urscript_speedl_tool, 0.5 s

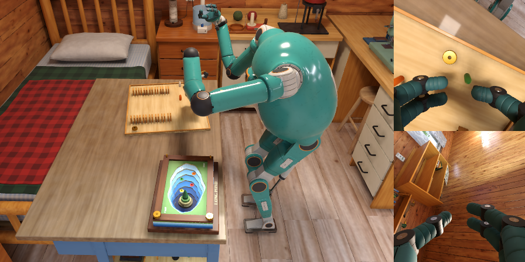R 45 576 1741, -42 -56 -72, 87 -47 -15, 20, tips 0 -20 145, 12 18 147, -12 18 147. L -12 861 1313, 5 100 3, 49 1 -87, 29, tips 0 24 130, 12 -22 130, -12 -22 131. Base. Camera 1765, 0 62 78, 100 0 0

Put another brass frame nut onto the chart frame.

speedl(in_tool([0.000, 0.000, 0.000, 0.00, 0.00, 0.00]), a=5) # right
rq_move(213) # right
set_thumb([0.000, 0.000, 0.000]) # right
set_index([0.000, 0.000, 0.000]) # right
set_middle([0.000, 0.000, 0.000]) # right
speedl(in_tool([0.056, -0.030, 0.024, -0.04, -0.11, 0.31]), a=5) # left
rq_move(197) # left
set_thumb([0.000, 0.000, 0.000]) # left
set_index([0.000, 0.000, 0.000]) # left
set_middle([0.000, 0.000, 0.000]) # left
set_base([0.000, 0.000, 0.000])
